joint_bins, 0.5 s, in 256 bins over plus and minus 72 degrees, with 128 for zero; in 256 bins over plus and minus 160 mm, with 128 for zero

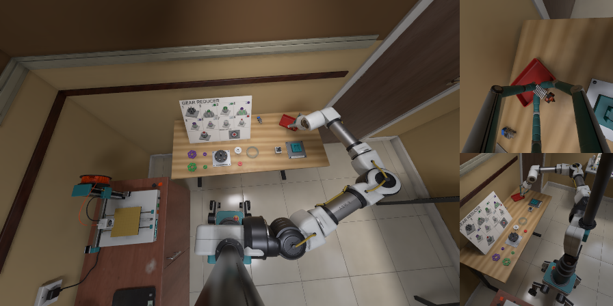R joints 115 65 -118 85 -99 54 36, 706 -436 850, 49 -9 -87, -85 17 -50, 15, tips 0 -8 198, 14 9 199, -15 9 199. Torso joints 256. Base. Camera 141 -10 1754, 36 1 -93, 1 -100 -1

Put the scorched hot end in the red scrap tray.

123 117 131 113 132 130 130 1 128 127 129 128 128 127 128 128 128 128 128 128 128
